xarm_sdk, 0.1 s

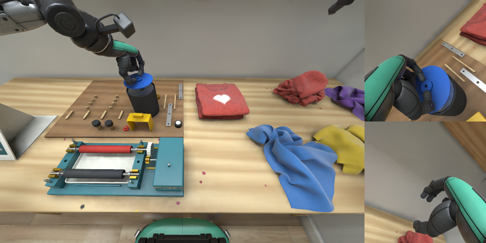R 571 -322 353, 49 -9 -87, 85 -16 50, 48, tips 15 15 125, 24 78 126, 6 79 126, -10 40 66, -21 39 59. L 572 151 151, 2 -5 -100, -97 26 -4, 11, tips 18 -28 107, 18 -64 108, 7 -45 63, -10 -43 56, -22 -42 51. Base. Head 0 34. Camera 201 0 373, 65 0 -76, 0 -100 0
right.set_servo_cartesian([571.4, -322.0, 352.9, 149.9, -0.2, 79.6])
right.set_gripper_position(427)
right.move_thumb(15.0, 15.2, 124.6)
right.move_index(24.2, 78.1, 125.6)
right.move_middle(6.3, 78.8, 125.6)
right.move_ring(-9.7, 40.2, 65.9)
right.move_little(-21.3, 38.8, 59.3)
left.set_servo_cartesian([572.5, 150.7, 151.3, -177.9, -2.7, -104.9])
left.set_gripper_position(96)
left.move_thumb(17.6, -28.5, 106.8)
left.move_index(17.8, -63.9, 108.2)
left.move_middle(6.7, -44.6, 62.7)
left.move_ring(-10.2, -42.7, 56.0)
left.move_little(-22.1, -41.9, 51.0)
base.move(0.0, 0.0, 0.0)
head.move(0.1, 34.4)

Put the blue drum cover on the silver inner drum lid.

right.set_servo_cartesian([571.3, -321.8, 353.0, 149.9, -0.2, 79.6])
right.set_gripper_position(425)
right.move_thumb(15.1, 14.7, 124.6)
right.move_index(24.2, 77.9, 125.6)
right.move_middle(6.3, 79.0, 125.5)
right.move_ring(-9.7, 40.2, 65.7)
right.move_little(-20.9, 38.8, 58.7)
left.set_servo_cartesian([572.3, 151.2, 144.5, -177.8, -2.8, -105.0])
left.set_gripper_position(0)
left.move_thumb(17.2, -30.7, 105.1)
left.move_index(18.8, -58.1, 105.3)
left.move_middle(6.7, -44.8, 63.4)
left.move_ring(-10.3, -42.8, 55.9)
left.move_little(-21.7, -41.9, 50.9)
base.move(0.1, -0.2, 0.0)
